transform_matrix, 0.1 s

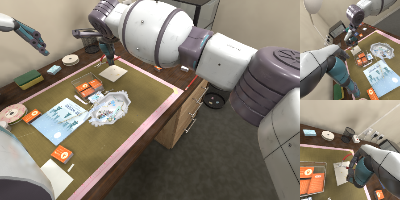R 594 541 77, -1 -1 -100, 60 80 -1, 0, tips 24 47 133, 28 68 136, 9 56 79. L 316 602 209, 0 0 -100, -100 0 0, 119, tips 21 14 152, 30 -130 154, 6 -130 154. Camera 240 48 475, 53 41 -74, 61 -79 0
right matrix: -0.798 0.603 -0.006 0.594 0.603 0.797 -0.012 0.541 -0.002 -0.014 -1.000 0.077; gripper: 0.000; thumb: 0.024 0.047 0.133; index: 0.028 0.068 0.136; middle: 0.009 0.056 0.079
left matrix: 0.000 -1.000 -0.001 0.316 -1.000 0.000 0.000 0.602 0.000 0.001 -1.000 0.209; gripper: 0.119; thumb: 0.021 0.014 0.152; index: 0.030 -0.130 0.154; middle: 0.006 -0.130 0.154

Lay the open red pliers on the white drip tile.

right matrix: -0.813 0.582 0.001 0.593 0.582 0.813 -0.007 0.557 -0.005 -0.005 -1.000 0.061; thumb: 0.025 0.054 0.130; index: 0.029 0.059 0.131
left matrix: 0.000 -1.000 0.000 0.317 -1.000 0.000 0.000 0.602 0.000 0.000 -1.000 0.209
